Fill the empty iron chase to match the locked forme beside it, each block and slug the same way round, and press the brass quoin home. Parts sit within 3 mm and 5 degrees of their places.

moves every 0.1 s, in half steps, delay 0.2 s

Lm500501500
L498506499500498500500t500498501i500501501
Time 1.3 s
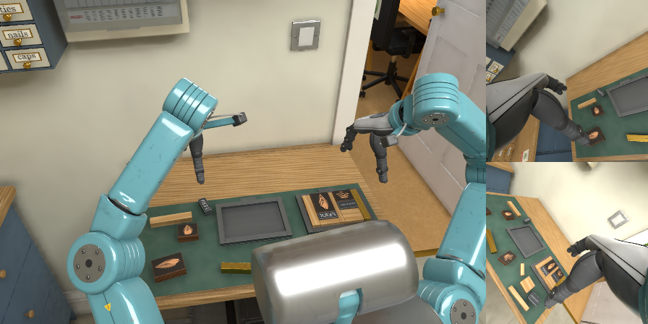C539 R566629408500600500455500589096t515488623i521606624m504606625e631629397 L475626407500600500545500411096t515512623i521394624m504394625e449626345

L495516496500492500500t500491503i500506502m500503501
L489532495500486500500t500496501i500502501m500502500e479510492
L483544493500480500500t500501500
L477554492500476500500t500503499e470514488
L477562494500470500500e471514486
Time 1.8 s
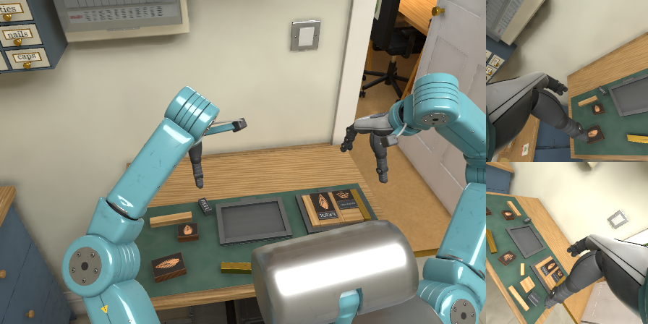C539 R566629408500600500455500589096t515488623i521606624m504606625e631629397 L473631407500600500552500414094t515506625i521398625m504396626e447627344

L477564492500468500500e473512486
L477564492500468500500e476514489
L478562490500468500500e480508488
L477564492498468499500t500501500e483502485
L479558494498468499500e491494487
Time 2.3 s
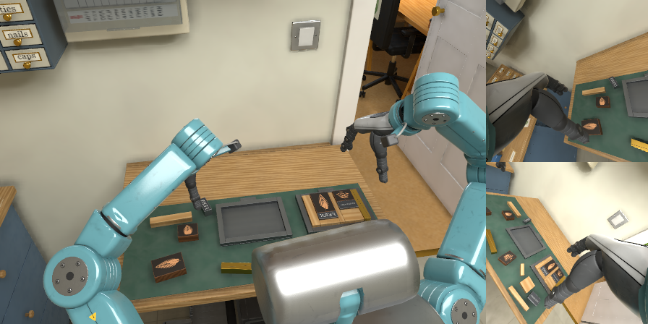C539 R566629408500600500455500589096t515488623i521606624m504606625e631628397 L467648404499600501573501432096t515509624i521398625m504396625e439631341

L479556492500468500500e492496490
L483552493500470500500e497496495
L483550493500470500500e501496498
L485548496500468500500e506494502
L485548496500468500500e508492502
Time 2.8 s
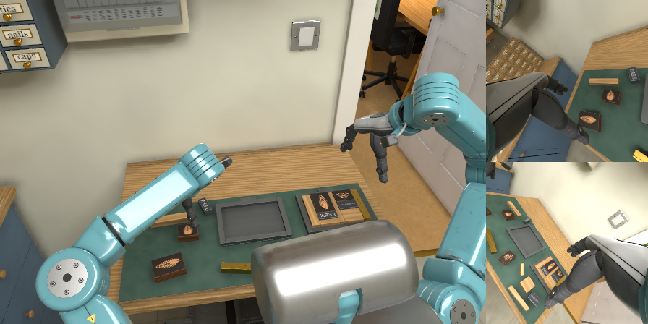C539 R566629408500600500455500589096t515488623i521606624m504606625e631629397 L462663402500600500590500456096t515510624i521398625m504396625e437630338

L485544496500468500500e507496504
L483544493500468500500e509494505
L483544495500468500500e511494505
L485540496500468500500e512494508
L487540494500468500500e514496510
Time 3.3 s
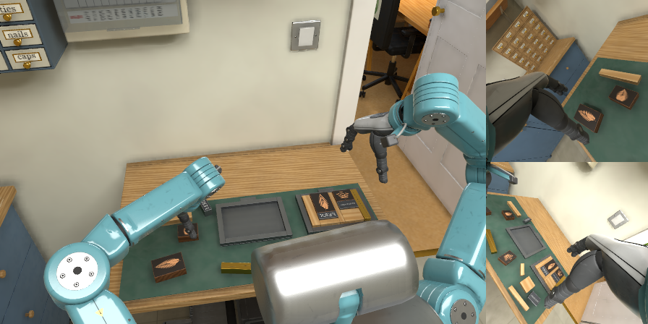C539 R566629408500600500455500589096t515488623i521606624m504606625e631629397 L458675401499600500599501484096t515510624i521398625m504396625e438629339

L487538494500468500500e516494511
L489538495500468500500e516496511
L489534495500470500500e520494512
L491530495500472500500e520496512
L492524498500474500500
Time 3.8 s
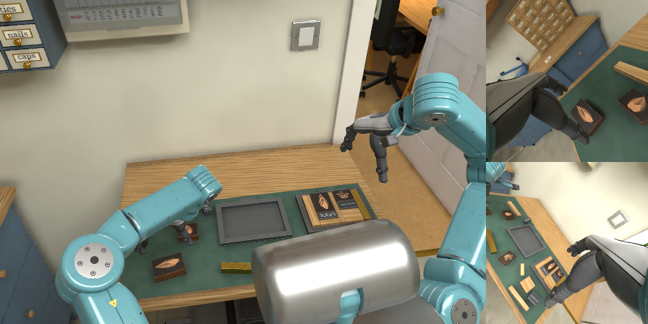C539 R566629408500600500455500589096t515488623i521606624m504606625e631628397 L454686400500600500599500514096t515510624i521398625m504396625e442628341

L494518498500478500500
L496514499500484500500e508504508
L498508499500492500500
hold
L500500500
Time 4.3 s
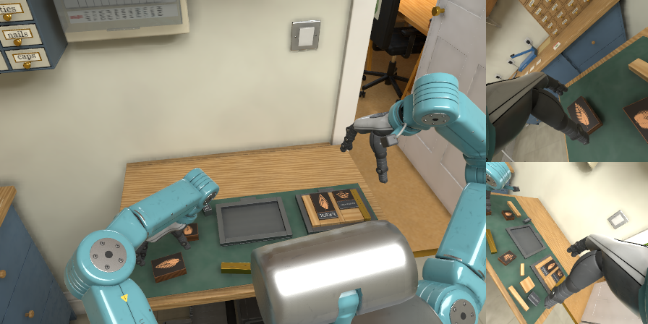C539 R566629408500600500455500589096t515488623i521606624m504606625e631629397 L452691399500600500594500533096t515510624i521398625m504396625e445628344

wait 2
L500502500
L500508500
L500512500
L500512500
L500512500
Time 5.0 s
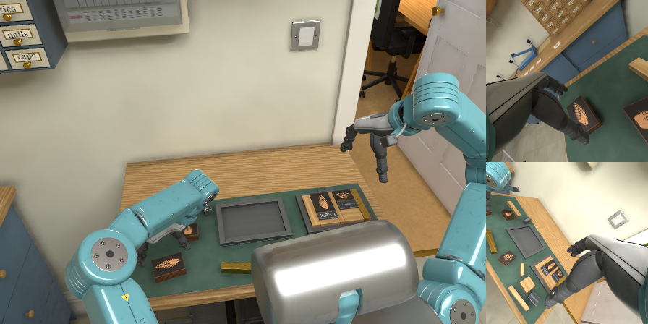C539 R566629408500600500455500589096t515488623i521606624m504606625e631629397 L453692399500600500594500533096t515510624i521398625m504396625e445629344

L500512500
L501512498
L501512498
L500512500
L500512500500498500500
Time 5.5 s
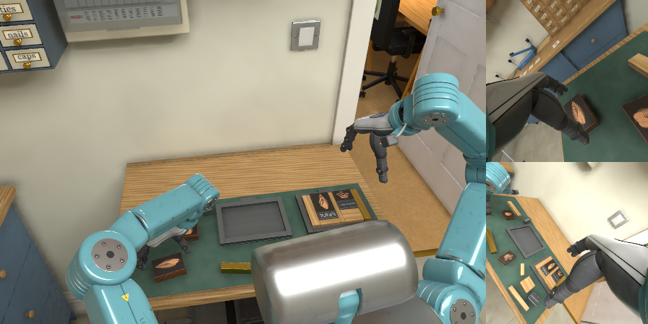C539 R566629408500600500455500589096t515488623i521606624m504606625e631629397 L453696399500600500594500533096t515510624i521398625m504396625e445630345

L502512501
L502512499
L501512498
L500512500
L500512500
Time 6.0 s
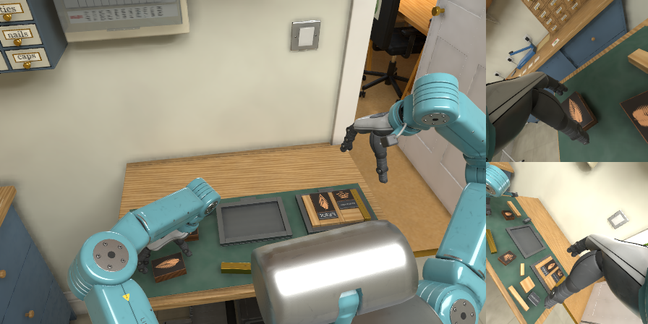C539 R566629408500600500455500589096t515488623i521606624m504606625e631629397 L453699399500600500594500534096t515510624i521398625m504396625e445632346

L500512500
L500512500
L500510500
L500510500
L501512498
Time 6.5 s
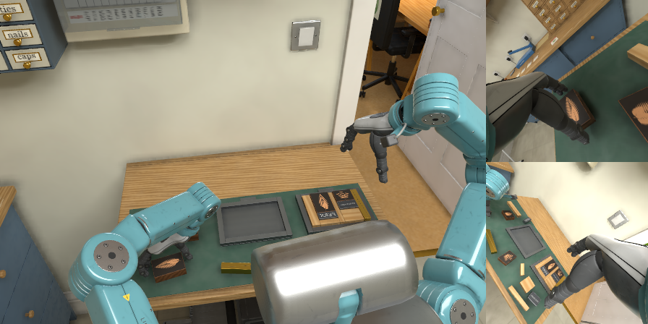C539 R566629408500600500455500589096t515488623i521606624m504606625e631629397 L453702399500600500594500534096t515510624i521398625m504396625e445633346

L501512498
L500508500
hold
hold
hold
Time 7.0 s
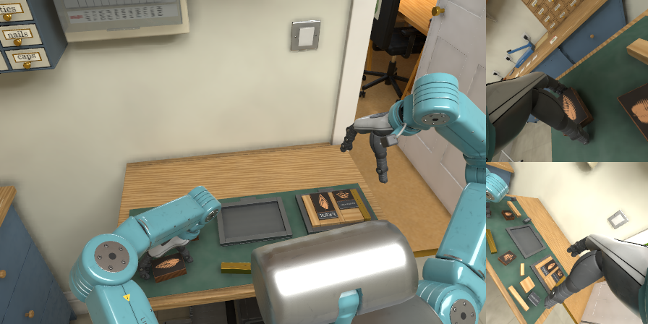C539 R566629408500600500455500589096t515488623i521606624m504606625e631629397 L453704399500600500594500534096t515510624i521398625m504396625e444635347

Lt500494501i500503500m500505500
Lt500488501i500508500m500511500
Lt500488500i500508499m500512500
Lt500490500i500506499m500511500
Lt499504499i500500499m500505500
Lt500495501i500501501m500501500
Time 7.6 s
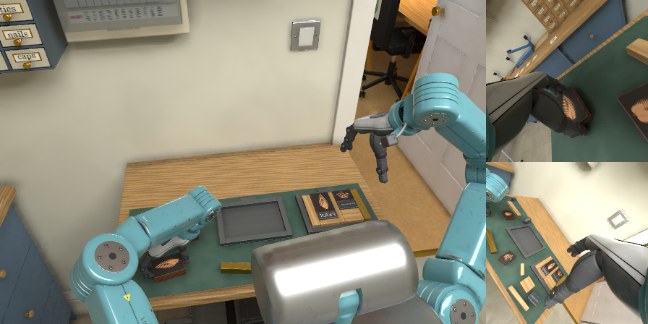C539 R566629408500600500455500589096t515488623i521606624m504606625e631629397 L453704399500600500594500534077t516499625i521407626m504407625e444635347

Lt500486501i500506501m500503500
Lt501477500i500511501m500505500
Lt500480500
Li500511500m500508499
hold
hold
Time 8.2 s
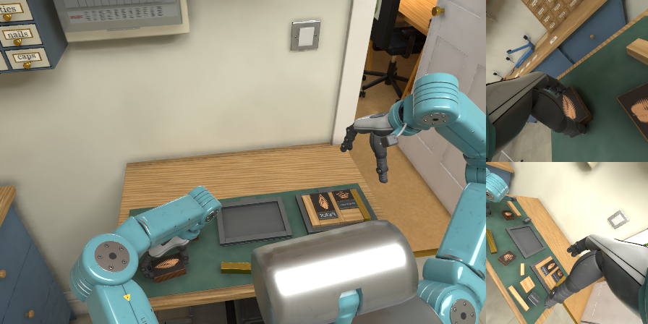C539 R566629408500600500455500589096t515488623i521606624m504606625e631629397 L453704399500600500594500534074t515497625i521408626m504407625e444635347

hold
L500488500
L500474500
L500462500500502500500
L502456501500506500500
L508456508500516500500
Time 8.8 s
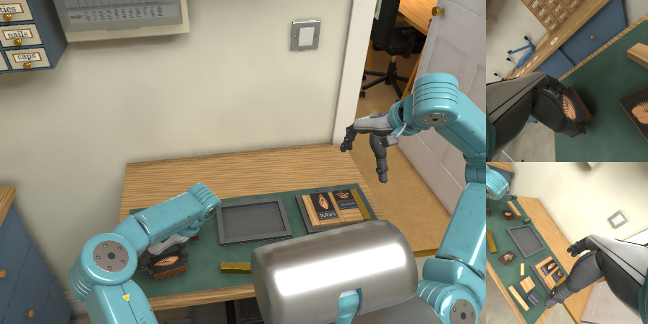C539 R566629408500600500455500589096t515488623i521606624m504606625e631629397 L453701399500600500594500534074t515497625i521408626m504408625e444634346

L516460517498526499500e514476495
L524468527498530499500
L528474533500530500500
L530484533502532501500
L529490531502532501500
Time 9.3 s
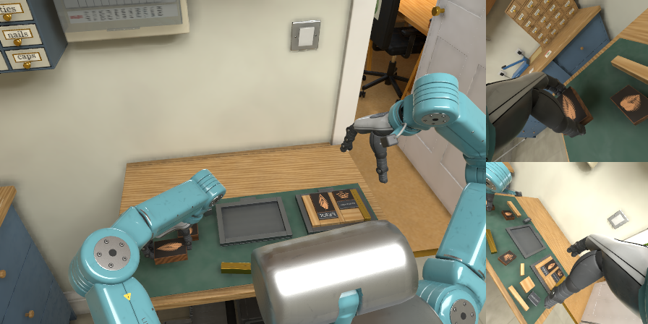C539 R566629408500600500455500589096t515488623i521606624m504606625e631629397 L457691403500600499599500515074t515497625i521408626m504408625e447628345

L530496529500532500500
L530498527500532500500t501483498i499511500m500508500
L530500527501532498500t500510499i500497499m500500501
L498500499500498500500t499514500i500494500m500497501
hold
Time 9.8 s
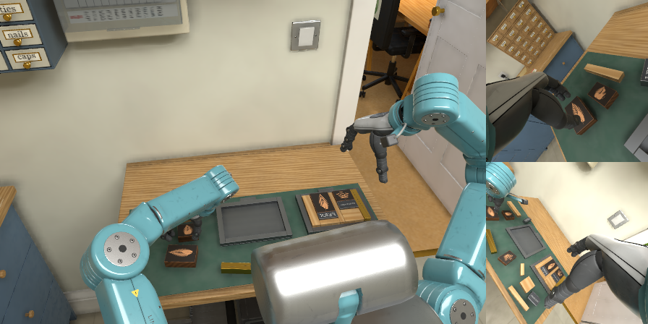C539 R566629408500600500455500589096t515488623i521606624m504606625e631629397 L465689411500600499599500486045t516478624i521420626m504417625e450628347

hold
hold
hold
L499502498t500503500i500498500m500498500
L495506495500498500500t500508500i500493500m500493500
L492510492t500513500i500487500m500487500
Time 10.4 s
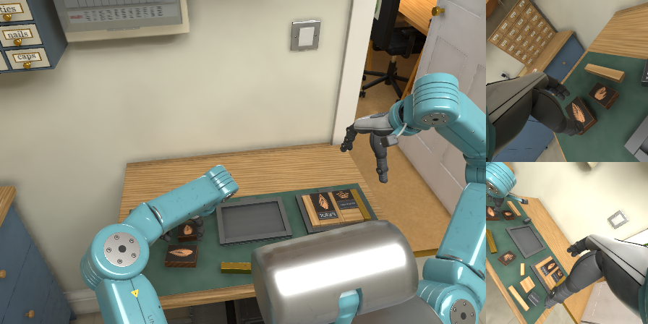C539 R566629408500600500455500589096t515488623i521606624m504606625e631629397 L464689410500600499599500489065t515493625i521413626m504413626e450628347

L489514487500496500500t500513499i500488499m500487499
L487518486500494500500i500493499
L489520487500494500500m500497500
L492522492500494500500
L495522495500494500500
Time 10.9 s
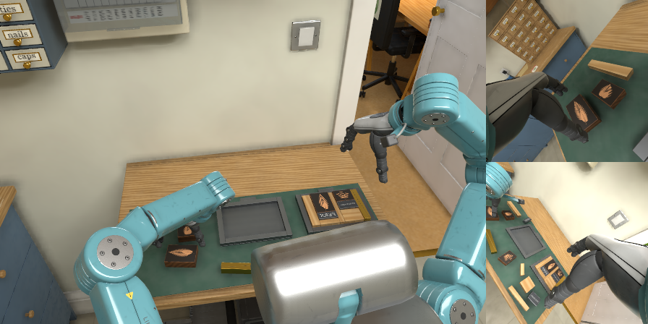C539 R566629408500600500455500589096t515488623i521606624m504606625e631629397 L461692407500600500600500493095t515508624i521398625m504398625e448629346

L499522498
L500522500
L500524500e503506505
L500526500
L502524501
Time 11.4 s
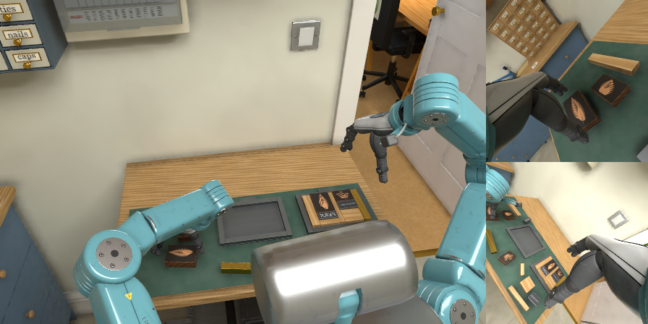C539 R566629408500600500455500589096t515488623i521606624m504606625e631629397 L460698406500600500600500496095t515509624i521398625m504398625e446632347

L502520499
L501516498
L498512499
hold
hold
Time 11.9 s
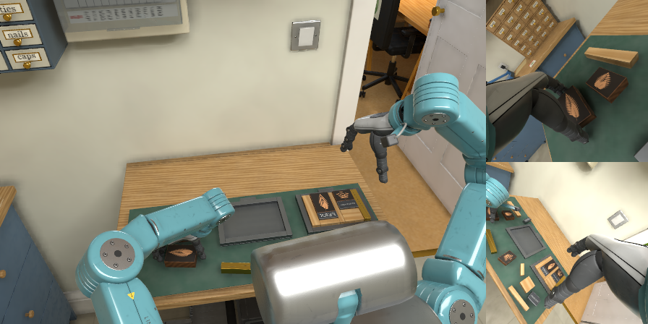C539 R566629408500600500455500589096t515488623i521606624m504606625e631629397 L461704406500600500600500496095t515509624i521398625m504398625e447634348

hold
Lt500493501i500505500m500505500
hold
Li500504500m500505500
Lt500497500i500504500m500505500
Lt500497500i500504500m500505500
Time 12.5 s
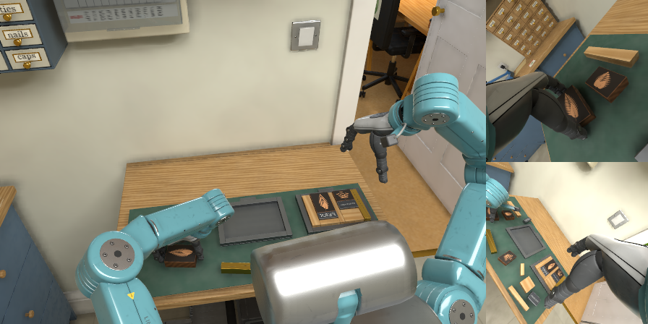C539 R566629408500600500455500589096t515488623i521606624m504606625e631629397 L460704406500600500600500496085t515502625i521403626m504402625e446634348

Li500504500m500505500
Lt500497500i500504500m500505500
Lt500502500i500499500m500500499
Lt500490501i500506501m500503500
Lt501477500i500513501m500506500
Lt501468498i500520499m500511499
hold
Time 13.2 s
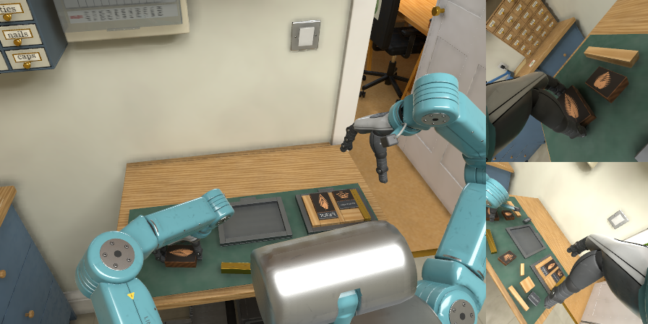C539 R566629408500600500455500589096t515488623i521606624m504606625e631629397 L460704406500600500600500496076t515499625i521408626m504408625e446634348

Li499520499m500512499
hold
Lt502470498
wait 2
L502496501
L502490501
L499486502
L499488502
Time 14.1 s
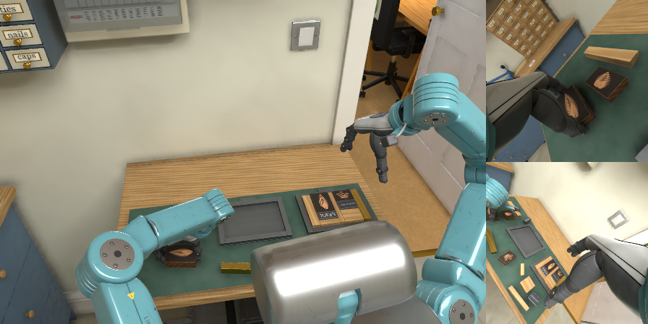C539 R566629408500600500455500589096t515488623i521606624m504606625e631629397 L460704406500600500600500496073t515498625i521409626m504409625e446634348

L500492500
hold
hold
hold
hold
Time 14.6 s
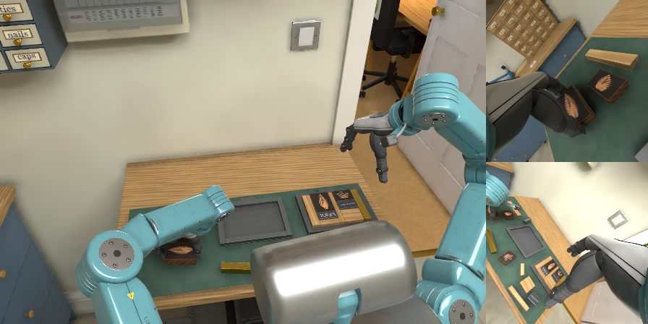C539 R566629408500600500455500589096t515488623i521606624m504606625e631629397 L461702406500600500600500496073t515498625i521409626m504409625e447633348

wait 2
L500488500t500470498
L502478501500504500500
L506472502502506499500
L509474505501510498500
L514480508500516500500
L521486514500522500500
L526490518500526500500
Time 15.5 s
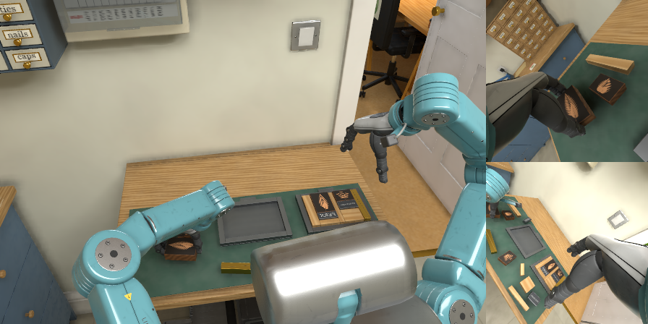C539 R566629408500600500455500589096t515488623i521606624m504606625e631629397 L462697407500600500600500492073t515498625i521409626m504409625e446631346

L530494520500526500500e515492506
L531496523500526500500
L531496525502526501500
L529500524500526500500
L527498524500526500500
